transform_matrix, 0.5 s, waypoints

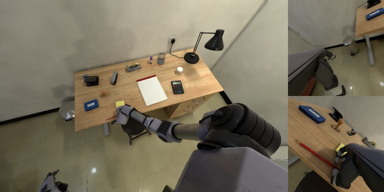R 531 -177 -2, 0 0 -100, 85 -53 0, 9, tips 15 30 108, 22 63 109, 5 43 74, -11 40 66, -27 38 59. L 512 354 112, 0 0 -100, -100 0 0, 96, tips 15 12 123, 26 -105 124, 5 -106 125, -16 -106 122, -40 -102 103. Base. Head -54 63. Camera 197 -51 928, 27 -37 -89, -81 -58 0
right matrix: 0.531 0.847 0.001 0.531 0.847 -0.531 0.001 -0.177 0.001 0.000 -1.000 -0.002; gripper: 0.009; thumb: 0.015 0.030 0.108; index: 0.022 0.063 0.109; middle: 0.005 0.043 0.074; ring: -0.011 0.040 0.066; little: -0.027 0.038 0.059
left matrix: 0.000 -1.000 0.000 0.512 -1.000 0.000 0.000 0.354 0.000 0.000 -1.000 0.112; gripper: 0.096; thumb: 0.015 0.012 0.123; index: 0.026 -0.105 0.124; middle: 0.005 -0.106 0.125; ring: -0.016 -0.106 0.122; little: -0.040 -0.102 0.103
base: 0.000 0.000 0.000
head: -0.948 1.099

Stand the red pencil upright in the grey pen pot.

right matrix: 0.531 0.847 0.001 0.530 0.847 -0.531 0.001 -0.176 0.001 0.000 -1.000 -0.004; gripper: 0.003; thumb: 0.015 0.034 0.108; index: 0.021 0.059 0.109; middle: 0.005 0.044 0.075; ring: -0.011 0.040 0.067
head: -0.945 1.099
